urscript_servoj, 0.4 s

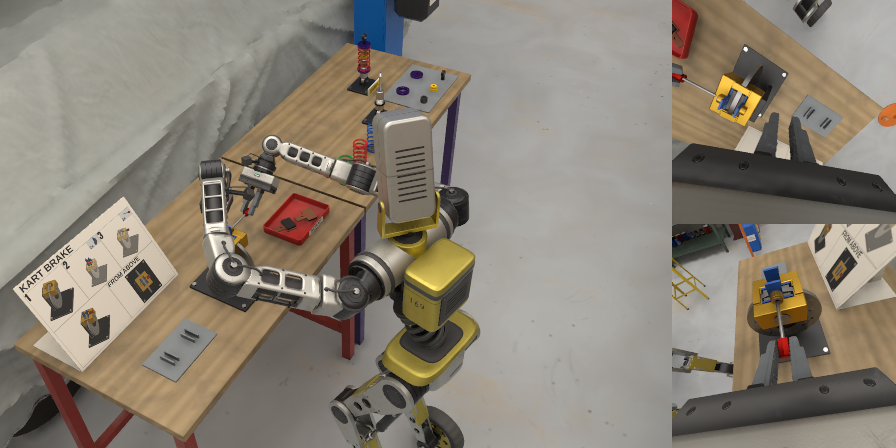R joints 82 -6 -42 31 90 -90 110, 567 88 209, -17 74 -64, 97 23 0, 16. L joints 124 47 -100 86 -68 107 -108, 455 268 310, 0 1 -100, -53 85 1, 16. Torso joints 378. Base. Camera -709 1066 1597, 50 -54 -68, -74 -67 -2
servoj([1.4237, -0.0989, -0.7315, 0.5418, 1.5778, -1.5688, 1.9194]) # right
rq_move(217) # right
servoj([2.1586, 0.8239, -1.7423, 1.4938, -1.1954, 1.8679, -1.8922]) # left
rq_move(218) # left
set_torso([0.378])
set_base([0.000, 0.000, 0.0000])

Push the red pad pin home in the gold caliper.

servoj([1.4273, -0.1225, -0.7324, 0.5316, 1.5714, -1.5549, 1.9267]) # right
rq_move(254) # right
